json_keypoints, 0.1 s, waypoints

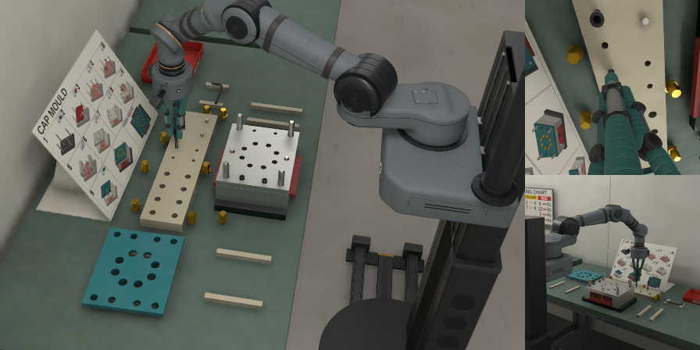R 673 -150 87, 0 0 -100, -86 -50 0, 12. Base. Camera 275 1214 1304, 9 -71 -70, -99 -16 4
{"arm": {"points": [673.2, -150.4, 206.5, 687.2, -142.2, 86.6, 659.7, -158.2, 86.5]}, "base": [0.0, 0.0, 0.000]}

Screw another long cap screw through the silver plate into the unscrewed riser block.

{"arm": {"points": [673.8, -150.9, 213.5, 686.1, -142.9, 93.5, 660.8, -157.5, 93.5]}, "base": [0.0, 0.2, 0.000]}
